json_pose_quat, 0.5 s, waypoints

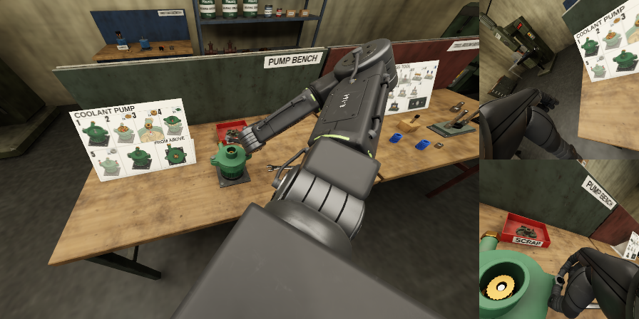R 336 -488 120, 18 -4 -98, 17 -98 7, 6, tips 14 26 90, 15 50 91, 6 38 53, -9 35 47, -18 35 42. L 560 102 305, 0 0 -100, -100 0 0, 81, tips 13 10 103, 18 -89 104, 3 -90 105, -11 -90 102, -24 -88 86. Base. Head -56 48. Camera 99 -67 598, 38 -56 -74, -83 -56 0
{"right": {"position": [0.336, -0.488, 0.120], "rotation": [0.026, 0.992, 0.090, 0.089], "gripper": 0.006, "thumb": [0.014, 0.026, 0.090], "index": [0.015, 0.050, 0.091], "middle": [0.006, 0.038, 0.053], "ring": [-0.009, 0.035, 0.047], "little": [-0.018, 0.035, 0.042]}, "left": {"position": [0.560, 0.102, 0.305], "rotation": [0.000, 0.707, -0.707, -0.002], "gripper": 0.081, "thumb": [0.013, 0.010, 0.103], "index": [0.018, -0.089, 0.104], "middle": [0.003, -0.090, 0.105], "ring": [-0.011, -0.090, 0.102], "little": [-0.024, -0.088, 0.086]}, "base": [0.000, 0.000, 0.000], "head": [-0.970, 0.830]}

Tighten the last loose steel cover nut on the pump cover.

{"right": {"position": [0.335, -0.487, 0.120], "rotation": [0.025, 0.988, 0.129, 0.087], "gripper": 0.010, "thumb": [0.014, 0.022, 0.090], "index": [0.015, 0.053, 0.091], "ring": [-0.009, 0.036, 0.047]}, "left": {"position": [0.559, 0.102, 0.305]}, "head": [-0.969, 0.830]}
